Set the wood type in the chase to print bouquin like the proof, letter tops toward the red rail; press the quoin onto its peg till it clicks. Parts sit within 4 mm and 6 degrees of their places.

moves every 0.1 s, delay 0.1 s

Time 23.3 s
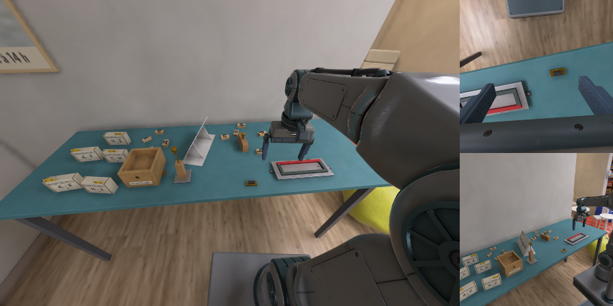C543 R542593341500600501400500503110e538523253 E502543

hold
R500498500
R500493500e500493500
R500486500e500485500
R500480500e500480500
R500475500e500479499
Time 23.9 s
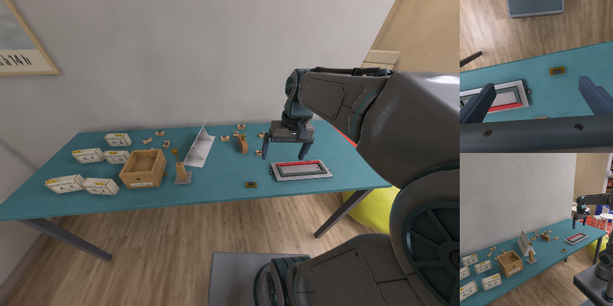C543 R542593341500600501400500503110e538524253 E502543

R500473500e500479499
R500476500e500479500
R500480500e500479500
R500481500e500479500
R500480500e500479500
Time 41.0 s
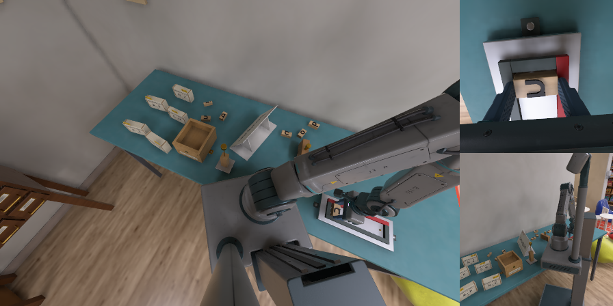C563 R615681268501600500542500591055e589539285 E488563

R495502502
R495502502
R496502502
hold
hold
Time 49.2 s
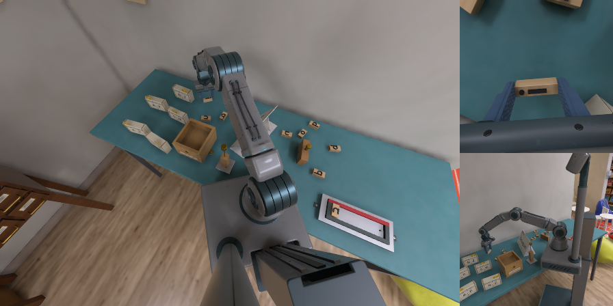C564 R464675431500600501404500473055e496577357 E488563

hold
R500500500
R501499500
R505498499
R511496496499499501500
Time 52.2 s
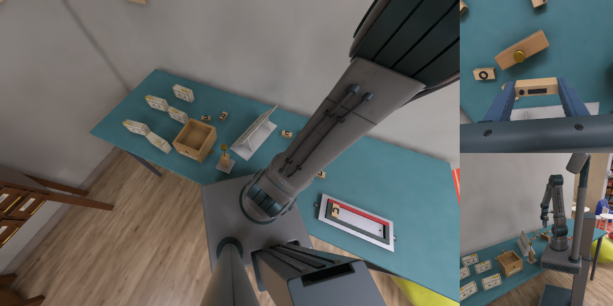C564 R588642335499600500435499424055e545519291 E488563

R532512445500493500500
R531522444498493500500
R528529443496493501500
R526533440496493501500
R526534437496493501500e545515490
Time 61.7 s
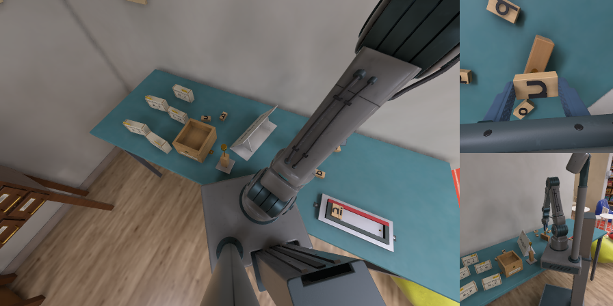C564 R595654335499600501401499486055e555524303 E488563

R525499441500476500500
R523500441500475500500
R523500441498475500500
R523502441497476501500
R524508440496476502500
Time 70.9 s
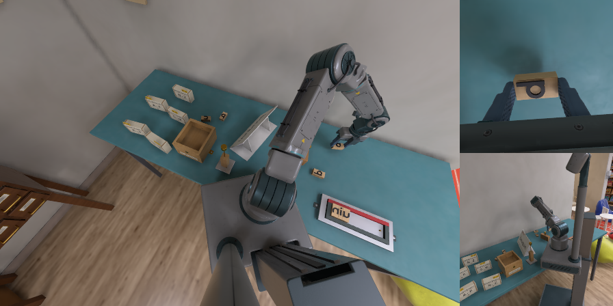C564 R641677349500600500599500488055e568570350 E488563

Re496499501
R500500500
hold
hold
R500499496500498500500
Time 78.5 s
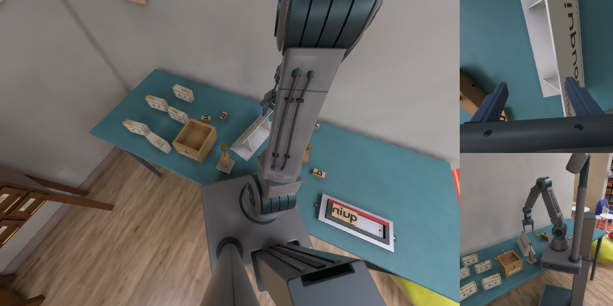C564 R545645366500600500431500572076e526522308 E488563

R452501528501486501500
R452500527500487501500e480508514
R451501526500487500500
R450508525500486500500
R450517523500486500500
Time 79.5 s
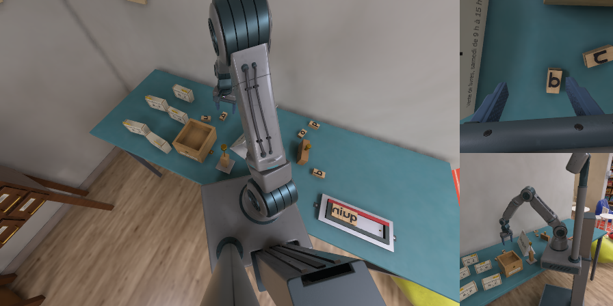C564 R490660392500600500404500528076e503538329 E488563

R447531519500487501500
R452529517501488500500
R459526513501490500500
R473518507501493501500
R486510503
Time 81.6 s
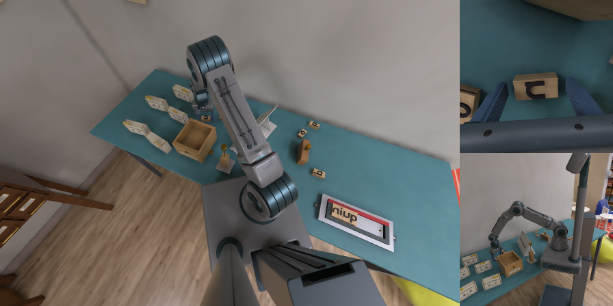C564 R462685401499600501400499505076e486562344 E488563

hold
R500500500
hold
R500499500
R500492500
R501482500
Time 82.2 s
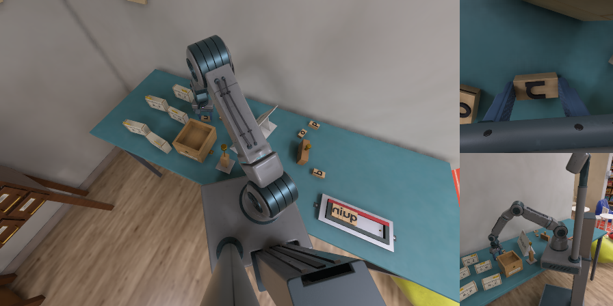C564 R462685401499600501400499505055e486562344 E488563

R501471500
R501467500
R501478500
R501492500
hold
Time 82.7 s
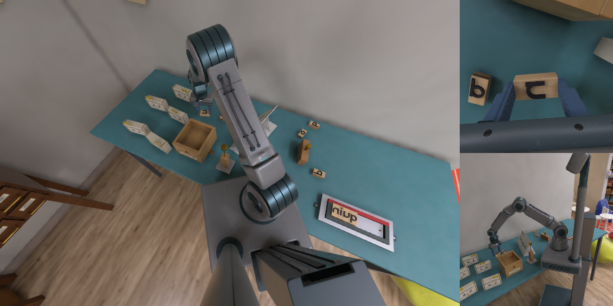C563 R463673401499600501400499505055e488555340 E488563

hold
R504497498500501500500
R511493496500503500500
R527483493500506500500
R543474488500510500500
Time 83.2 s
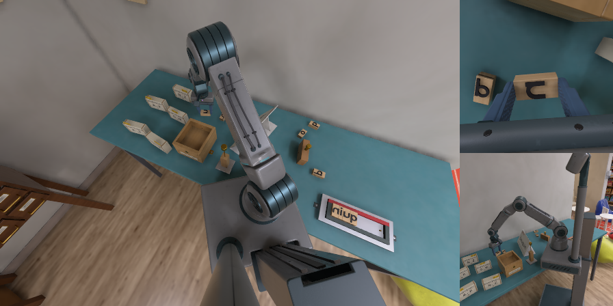C564 R465671400499600501400499507055e489553339 E488563

R556469483499513500500
R562467480499515500500
R564466478499515500500
R565466476500516499500
R564466474500516499500
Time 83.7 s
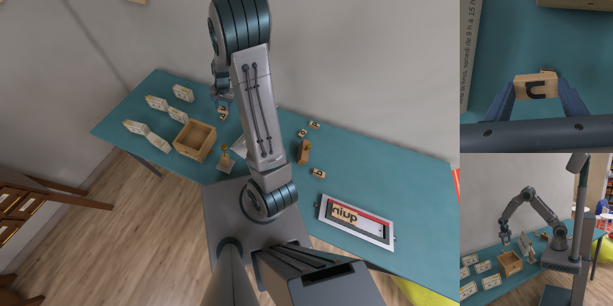C564 R494655391499600501405499530055e505536327 E488563

R563467473499516499500
R561475473499516500500
R558485474499516500500
R556493473499516499500
R556498470499515499500
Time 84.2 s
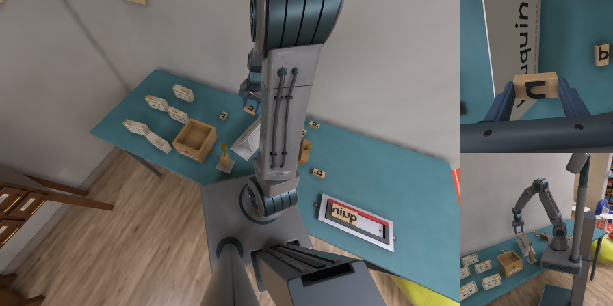C564 R526641377499600501418499557055e519524311 E488563

R556501467500515500500
R555502465500516500500
R554502464500516499500
R553502463500516499500
R550501461499516500500
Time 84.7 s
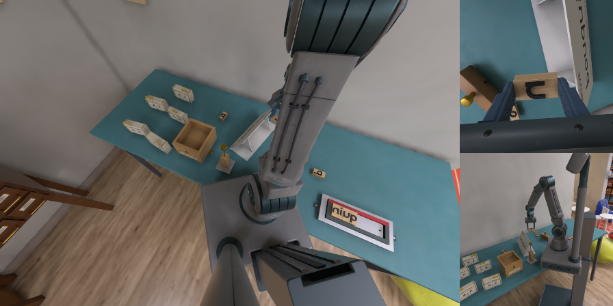C564 R556641359500600501438499578055e529520302 E488563

R547500458499516500500
R546500458500515499500
R547501457500515499500
R547500456499516500500
R546500455499516500500
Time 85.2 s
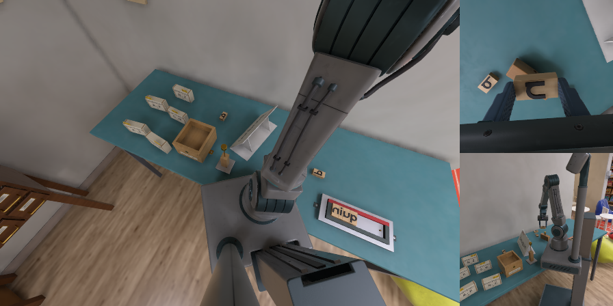C563 R582642337500600501463499593055e536519297 E488563

R545501453500516499500
R545503451500516499500
R543506449499515500500
R540510448499515500500
R538518448501516499500
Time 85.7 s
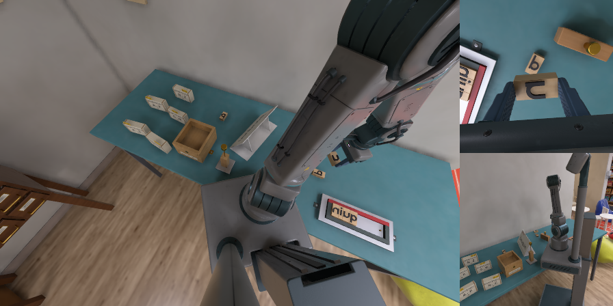C564 R606643311500600501492499600055e546521298 E488563

R537527447503516498500
R537532445503516498500
R535532443503516499500
R533531442504515499500
R530530443504515499500
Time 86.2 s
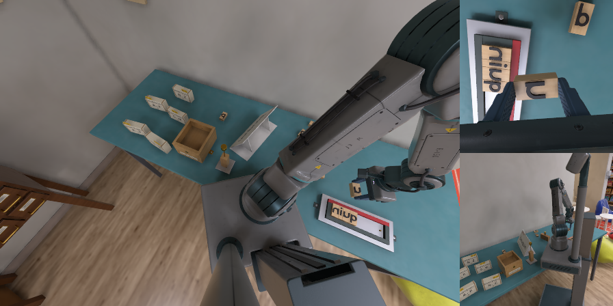C564 R626657282502600505522495598055e572531300 E488563

R525530450504513499500e545527475
R519529462503510498500
R512520478503506498500
R506510490503502498500
R502504498
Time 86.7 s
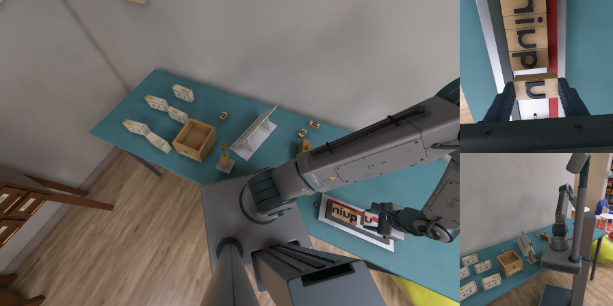C564 R638672258505599511541488590055e593543287 E488563

hold
hold
hold
R498505500
R497510500
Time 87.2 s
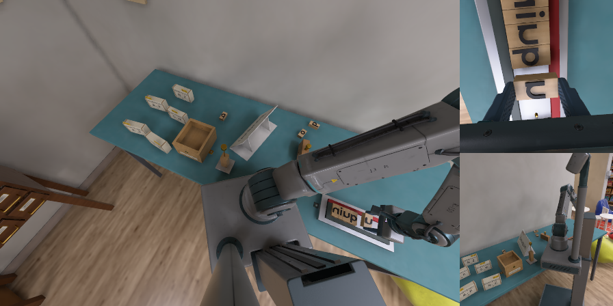C564 R638673258506599512541486590055e595544285 E488563

R498512500501500500500
R499510499
R499506497
R498503496499500501500
R499504498493501503500
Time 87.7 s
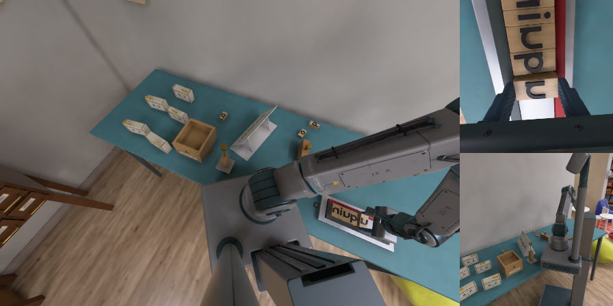C564 R638678257506599513541485590055e597546283 E488563

R500507500487501506500
R500508500489500505500
R500506500
R498503500
R497501501
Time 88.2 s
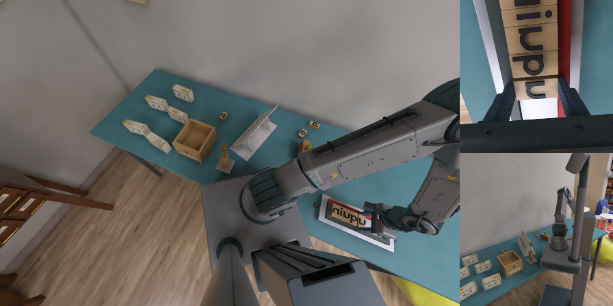C564 R638681257500600500542500591055e599551293 E488563

R495501502
R495501502
hold
hold
R497501500500500500521
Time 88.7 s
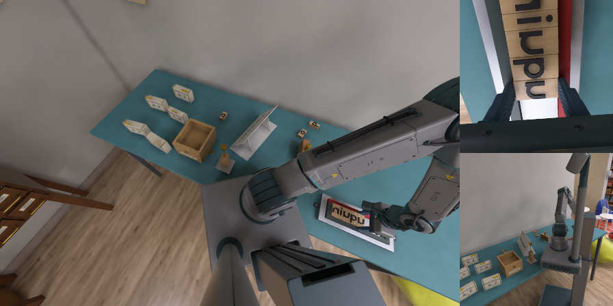C564 R637681258501600500541499591055e598550293 E488563

hold
hold
hold
R501496501
R501490500
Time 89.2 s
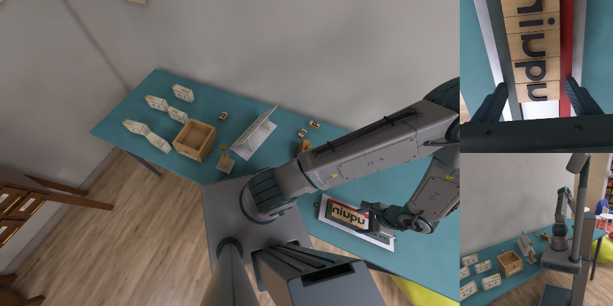C564 R636681258501600500541499591076e598550293 E488563

R500476502500498500500
R498460509500493501500
R493453524500483500500
R487455541500471500500
R484467554500461500500
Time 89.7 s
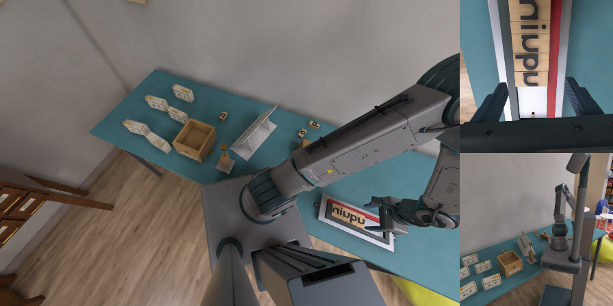C564 R635666263501600501530499595076e587540297 E488563

R482482562500456500500
R481494565500454501500
R480499566500453501500
R479501566500454500500
R481501565500454500500
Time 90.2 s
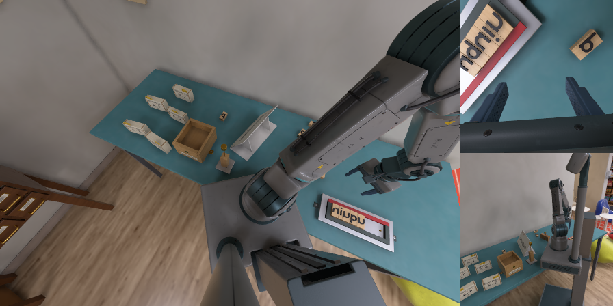C564 R625656295500600501452499588076e569530302 E488563

R481501565500454500500
R482501565501454500500
R482501565501454500500
R482502564500454500500
R481502565500454500500e496508521
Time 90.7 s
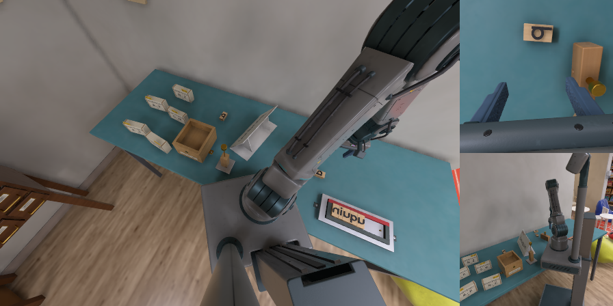C564 R615657330500600501402500520076e563530310 E488563

R479501565500454500500e496509522
R479508563501455500500e501513524
R481522558501458500500
R486534547500467500500
R491539532500478500500
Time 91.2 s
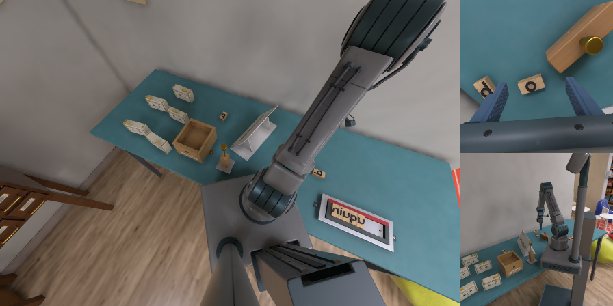C564 R605662364500600500420500440076e563537323 E488563

R496534516501489500500
R499522505501496500500
R501510501
R500503500
hold
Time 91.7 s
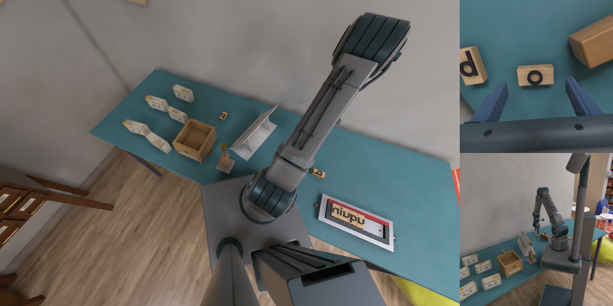C564 R602676373499600500435499424076e568547332 E488563

hold
hold
R501506500500501500500
R501513500500502500500
R501517500500502500500
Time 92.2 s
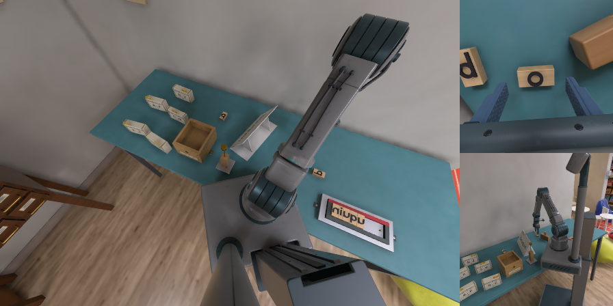C564 R602678373499600500434500425076e568547332 E488563

R501517500
R500513500
R499508500
R499504501
hold
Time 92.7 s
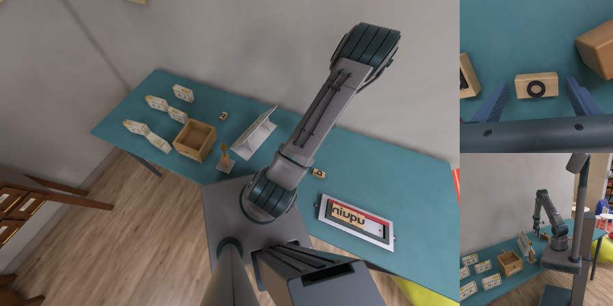C564 R602685373499600500433500426076e571552335 E488563

R500500500
R500500500500500500469
hold
R500500500
hold
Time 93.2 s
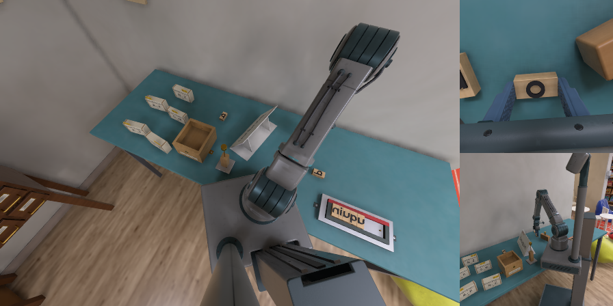C564 R602685373499600500433500426055e571552336 E488563

R500498499
R500491499
R500483500
R500473500
R500468501
R500478501
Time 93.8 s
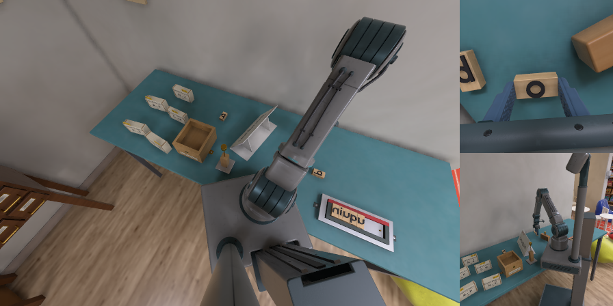C564 R602678373499600500433500426055e569548333 E488563

hold
R500500500
hold
R500498499500501500500
R502493496500503500500
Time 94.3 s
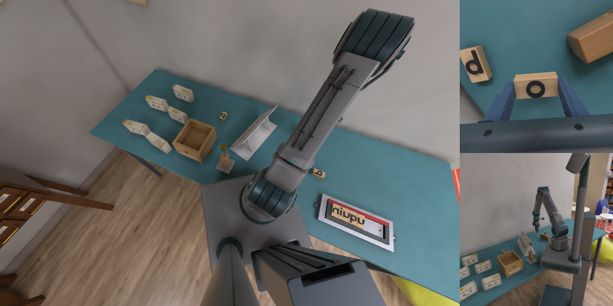C564 R602673373499600500433500426055e567545330 E488563

R505486490500507500500
R510478474500517500500
R514475458500528501500
R517482446500537501500
R520492439500542500500
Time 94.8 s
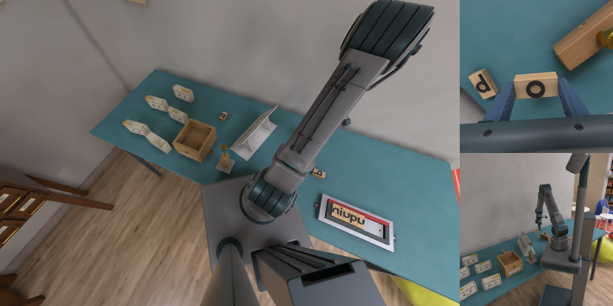C564 R606664363499600501417500445055e565538323 E488563

R522499436499544500500
R524500434499544500500
R523501434500544500500e508496485
R520501434500544500500
R520500434499544500500
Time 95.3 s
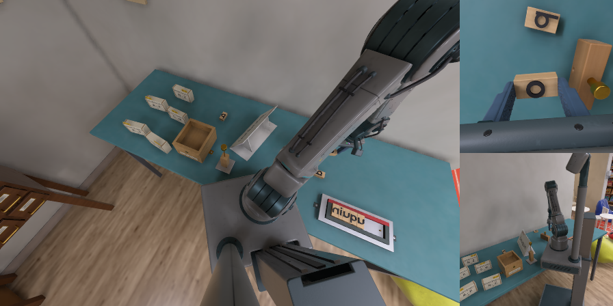C564 R618662329500600501403499522055e567533312 E488563

R522500433499544500500
R524501434501544500500
R525501435503544500500
R524500436504544500500
R524501438504544500500
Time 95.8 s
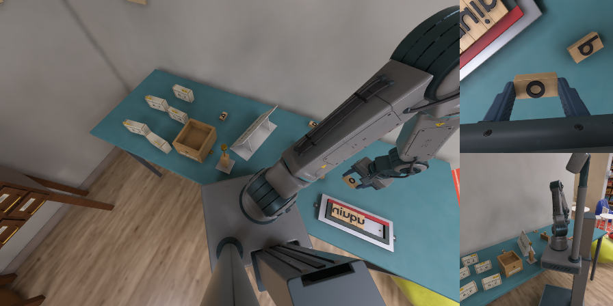C564 R630663293501600503451498587055e576534302 E488563

R523503438503544500500
R523505439503542501500
R520514448504536501500
R515524461505528500500
R509523477504516499500
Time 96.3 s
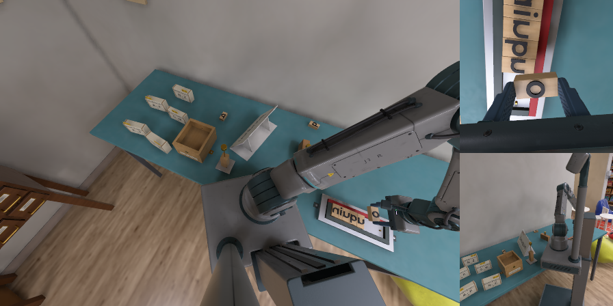C564 R642666261504600509527491596055e592542291 E488563

R504515491503507499500
R501507498
hold
R500500501500500499500
hold
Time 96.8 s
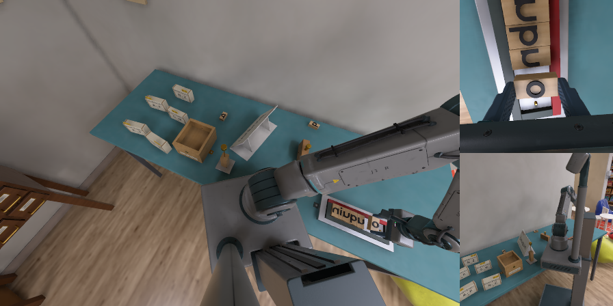C564 R645673255506599513541486590055e598548285 E488563

hold
R499505499
R499510498
R499511498
R499510499
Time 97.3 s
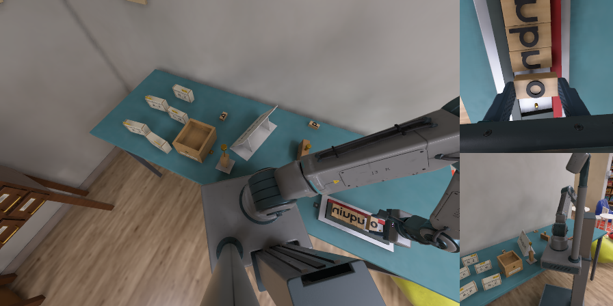C564 R644675255507599513541486590055e599549284 E488563

R498506498e504506501
R498503496499500501500e503505503
R499504497493500504500
R500507499487500506500
R500508500489500504500
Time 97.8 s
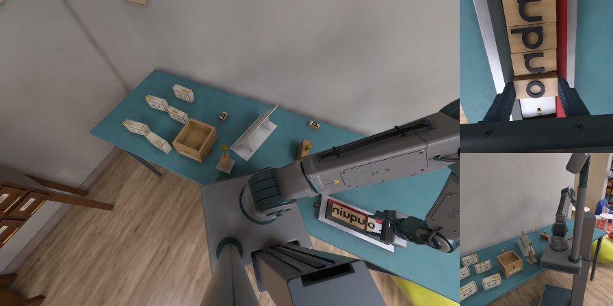C564 R644678254505599510541489590055e601551287 E488563

R499506500
R498502500
R497502502
R495502502500500501500
R494502502
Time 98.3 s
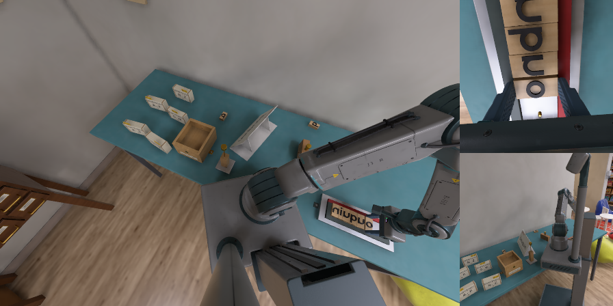C564 R644680254502600500541499591055e602554294 E488563

hold
R497502501
hold
hold
R497502501500500501521
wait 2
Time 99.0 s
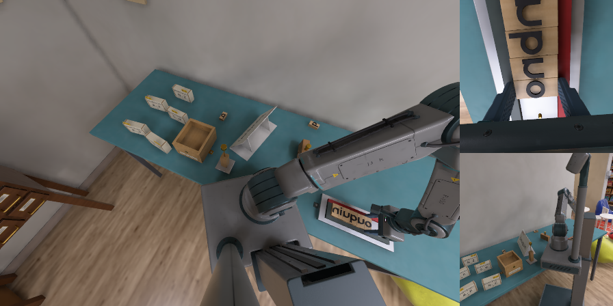C564 R643681255501600500541500591060e601554294 E488563

hold
R501495500
R501486499
R501478503500499500500
R499474511500497500500
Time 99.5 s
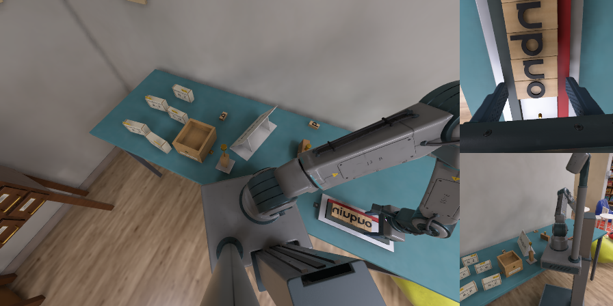C564 R643678255500600500541500591076e600553294 E488563

R497479527500492500500
R494489544500487500500
R492497557500483500500
R490500563500481500500
R488501566500480500500
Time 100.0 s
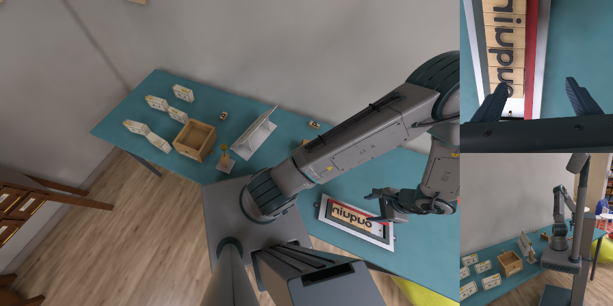C564 R641670272501600500524500597076e590545303 E488563

R488502567500480500500
R489502570500480500500e479500530
R491500572501480500500e479502531
R489499572501480500500
R488500570500480500500
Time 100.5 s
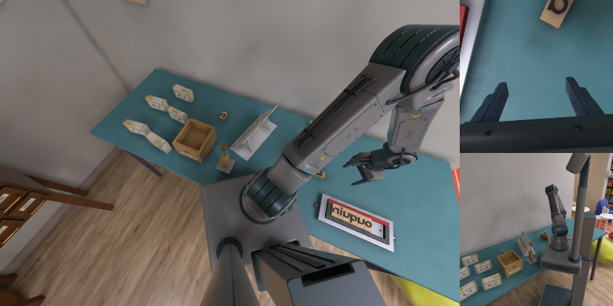C564 R635671309501600501487500599076e579544319 E488563

R487502569500480500500
R488504569500480500500
R490505568500480500500
R490506568500480500500
R490506568501480500500
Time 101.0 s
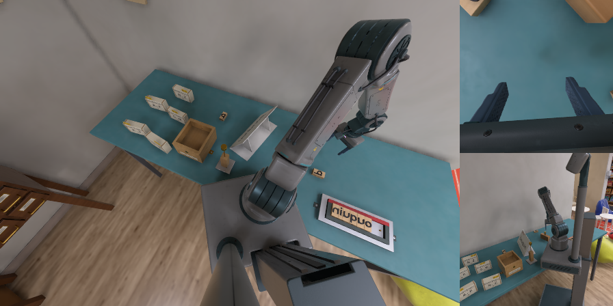C564 R629672347500600500451500587076e570549333 E488563

R490506567501480500500
R490506564501481500500
R491506558500483500500
R494506544500488500500
R496504525501493500500
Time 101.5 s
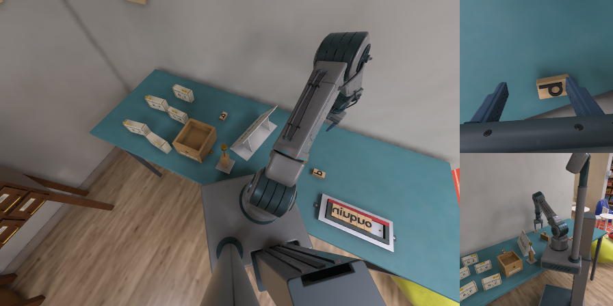C564 R624675381500600500424500565076e566560345 E488563

R499502510501497500500
hold
hold
R500500500
hold
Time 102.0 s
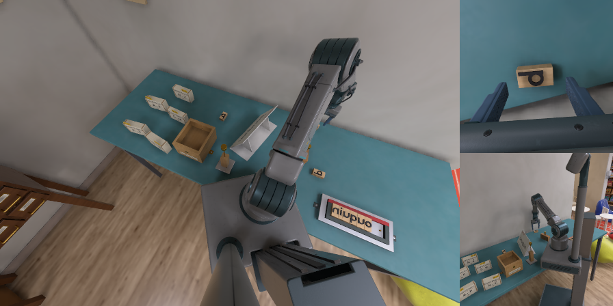C564 R623676388500600501420499560076e566564347 E488563

R500503500
R501510500
R501515499500499500500e502510505
R501517499
R500514500
R500511500
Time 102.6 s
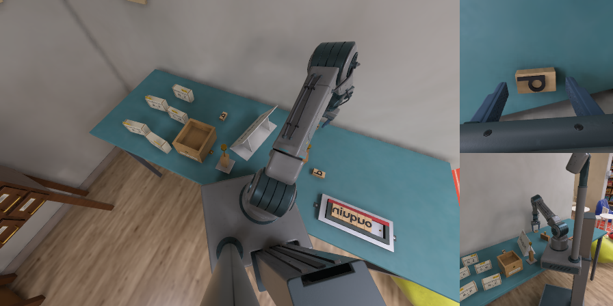C564 R623682388500600501419499559076e567567349 E488563

R500506500
hold
hold
R500500500500500500469
hold
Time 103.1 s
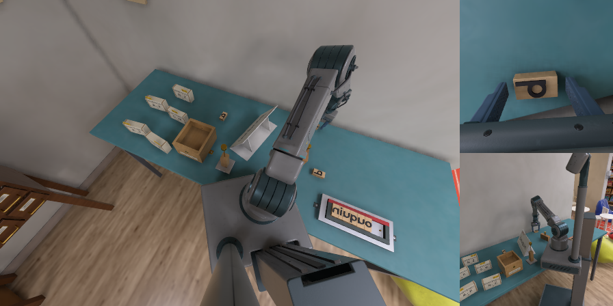C564 R623685388500600501419499559076e568569350 E488563

hold
hold
R500498500
R500492500
R500483500
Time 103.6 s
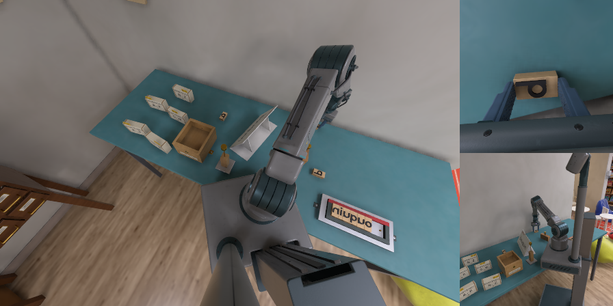C564 R623684388500600501419499559055e567569350 E488563

R500472500
R501467500
R501477500
R500492500
hold
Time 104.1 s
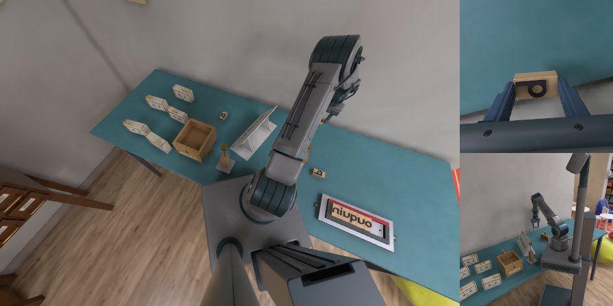C563 R623672388500600501419499559055e565562347 E488563

hold
R501499496500499500500
R502498489500496500500
R505495473500490500500
R508493457500484500500
